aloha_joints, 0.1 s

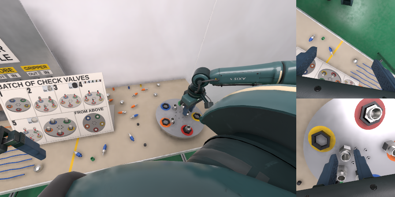R joints 55 99 -78 125 -99 69 -151, 284 -422 80, 0 1 -100, 2 100 1, 33. L joints 103 51 -83 132 -72 97 -97, 312 164 266, 0 0 -100, 0 100 0, 110. Torso joints 455. Base. Head -34 45. Camera 97 -46 535, 59 -40 -70, -56 -83 0
[1.804, 0.886, -1.449, 2.300, -1.257, 1.693, -1.698, 1.00, 0.967, 1.723, -1.362, 2.179, -1.721, 1.202, -2.631, 0.30, 0.455, 0.000, 0.000, 0.000, -0.599, 0.780]

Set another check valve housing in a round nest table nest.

[1.804, 0.886, -1.449, 2.300, -1.257, 1.693, -1.698, 1.00, 0.958, 1.717, -1.370, 2.174, -1.732, 1.187, -2.628, 0.30, 0.455, 0.000, 0.000, 0.000, -0.598, 0.780]
